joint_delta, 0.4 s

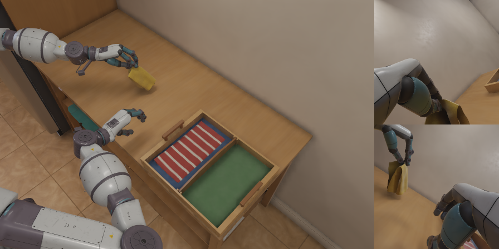R joints 85 55 -86 135 -12 -80 90, 658 -136 88, 57 0 -82, 82 0 57, 50, tips 21 23 153, 30 93 155, 6 94 154. L joints 101 53 -88 104 -35 -11 112, 838 71 171, 55 -50 -67, -50 45 -74, 0, tips 18 -46 154, 26 -63 155, 5 -62 155. Torso joints 412. Base. Camera 291 -826 1114, 41 42 -81, 70 -71 -1

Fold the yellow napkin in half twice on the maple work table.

R500500500500500500500501t500500500i500499500m500500500 L496499505500502498497500t506472490i502519493m501509495 B500500500
